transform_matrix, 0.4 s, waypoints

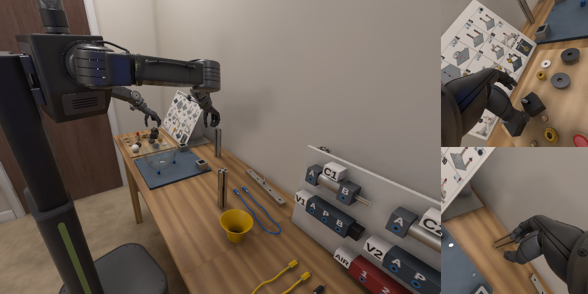R 599 -71 193, -12 1 -99, 99 3 -12, 26, tips 13 20 105, 18 59 105, 4 59 105, -11 59 102, -23 61 92. L 525 381 89, 0 0 -100, -73 69 0, 60, tips 13 -3 105, 20 -76 106, 5 -76 106, -8 -34 55, -18 -33 50. Base. Camera -139 -853 590, 65 62 -44, 69 -72 2
right matrix: -0.031 0.992 -0.121 0.599 0.999 0.032 0.007 -0.071 0.011 -0.121 -0.993 0.193; gripper: 0.026; thumb: 0.013 0.020 0.105; index: 0.018 0.059 0.105; middle: 0.004 0.059 0.105; ring: -0.011 0.059 0.102; little: -0.023 0.061 0.092
left matrix: -0.688 -0.726 0.001 0.525 -0.726 0.688 0.001 0.381 -0.002 0.000 -1.000 0.089; gripper: 0.060; thumb: 0.013 -0.003 0.105; index: 0.020 -0.076 0.106; middle: 0.005 -0.076 0.106; ring: -0.008 -0.034 0.055; little: -0.018 -0.033 0.050
base: 0.000 0.000 0.000

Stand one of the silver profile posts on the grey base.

right matrix: -0.104 0.995 -0.003 0.647 0.995 0.104 0.002 -0.089 0.002 -0.002 -1.000 0.192; thumb: 0.012 0.019 0.104; index: 0.018 0.058 0.105; middle: 0.004 0.058 0.105; ring: -0.011 0.059 0.103
left matrix: -0.688 -0.726 0.001 0.525 -0.726 0.688 0.001 0.381 -0.001 0.000 -1.000 0.089; thumb: 0.013 -0.002 0.105; little: -0.017 -0.033 0.050
